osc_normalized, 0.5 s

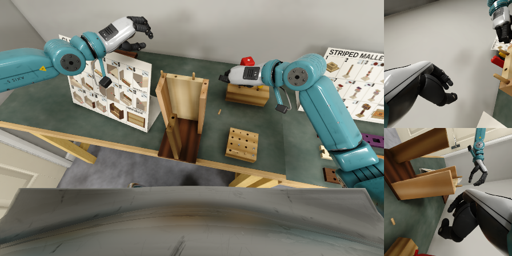R 496 -139 1051, 58 3 -82, 14 98 14, 10, tips 17 29 106, 18 65 107, 6 44 74. L 575 144 1149, 64 -41 -65, -33 62 -71, 21, tips 15 -29 124, 21 -65 126, 4 -65 126. Base. Head 0 62. Camera 95 0 1476, 47 0 -88, 0 -100 0

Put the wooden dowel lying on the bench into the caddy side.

[0.100, -0.057, -0.249, 0.063, 0.390, -0.148, 0.79, 0.000, 0.000, 0.000, 0.000, 0.000, 0.000, 0.000, 0.000, 0.000, 0.000, 0.000, 0.000, 0.000, 0.000, 0.000, 0.56, 0.000, 0.000, 0.000, 0.000, 0.000, 0.000, 0.000, 0.000, 0.000, 0.000, 0.000, 0.000, 0.000, 0.000]
